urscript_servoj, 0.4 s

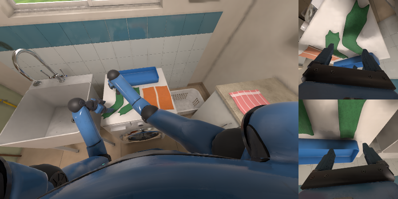R joints -35 45 62 -8 -79 16, 675 154 951, 45 15 -88, -31 95 0, 82. L joints 15 5 125 28 -109 -51, 490 221 951, 38 -35 -85, 76 65 7, 82. Torso joints 661. Base. Camera 102 -14 1574, 53 -9 -84, -17 -99 0
servoj([-0.6029, 0.7816, 1.0773, -0.1396, -1.3801, 0.2785]) # right
rq_move(33) # right
servoj([0.2580, 0.0803, 2.1889, 0.4844, -1.9090, -0.8894]) # left
rq_move(33) # left
set_torso([0.661])
set_base([0.000, 0.000, 0.0000])

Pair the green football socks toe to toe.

servoj([-0.5998, 0.7837, 1.0007, -0.1419, -1.3076, 0.2907]) # right
servoj([0.2569, 0.0772, 2.1197, 0.4627, -1.8719, -0.8938]) # left
set_base([-0.001, 0.001, 0.0004])
